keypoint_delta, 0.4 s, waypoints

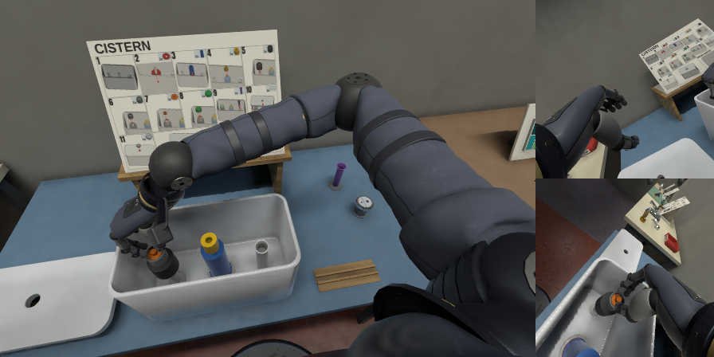R -237 457 210, 1 100 -4, -98 0 -18, 16, tips 16 29 124, 24 60 126, 7 61 124, -10 42 58, -22 41 53. L -508 303 97, 12 81 58, 9 57 -81, 65, tips 15 -6 124, 21 -86 126, 4 -87 126, -13 -87 122, -27 -87 110. Base. Head -26 49. Camera 667, 0 76 65, 100 0 0

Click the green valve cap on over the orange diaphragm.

R505493505509501500485500496t499494500i500511500m500510501r500499505l501498506 L500500500t500500500m500500500r500500500l500498499 B500500500 E501500
